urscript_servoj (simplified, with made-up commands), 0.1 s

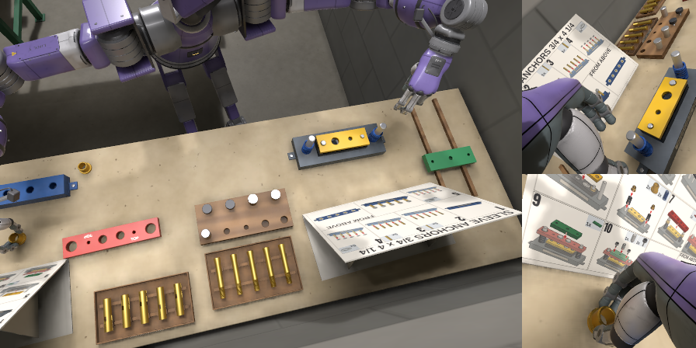R joints 132 103 -97 89 -110 59 -149, 404 -656 39, 0 0 -100, 77 -64 0, 22, tips 15 26 125, 23 63 126, 6 63 126, -10 41 58. L joints 132 74 -69 74 110 -92 -40, 505 439 209, 0 0 -100, -71 71 -1, 49, tips 15 -14 124, 24 -79 125, 6 -79 125, -10 -40 66. Torso joints 333. Base. Camera 748 -120 920, -27 16 -95, 41 91 4
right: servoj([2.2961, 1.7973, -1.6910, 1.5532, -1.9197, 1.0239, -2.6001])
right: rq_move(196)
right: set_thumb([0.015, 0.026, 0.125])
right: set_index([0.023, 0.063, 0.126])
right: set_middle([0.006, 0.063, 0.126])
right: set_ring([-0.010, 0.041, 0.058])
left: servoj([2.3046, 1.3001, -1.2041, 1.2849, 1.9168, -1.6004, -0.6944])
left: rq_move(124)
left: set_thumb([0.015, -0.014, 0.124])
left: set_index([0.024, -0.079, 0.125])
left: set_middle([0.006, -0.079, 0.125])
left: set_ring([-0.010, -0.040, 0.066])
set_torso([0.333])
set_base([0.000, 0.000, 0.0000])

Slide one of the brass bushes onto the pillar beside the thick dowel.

right: servoj([2.3375, 1.7956, -1.6161, 1.5712, -1.9184, 1.1366, -2.6227])
right: rq_move(237)
right: set_thumb([0.015, 0.035, 0.123])
right: set_index([0.023, 0.059, 0.125])
right: set_middle([0.006, 0.059, 0.124])
right: set_ring([-0.010, 0.042, 0.056])
left: servoj([2.3625, 1.3018, -1.2680, 1.2810, 1.9337, -1.5945, -0.6972])
left: rq_move(122)
left: set_thumb([0.015, -0.015, 0.124])
left: set_ring([-0.010, -0.040, 0.065])
set_torso([0.330])
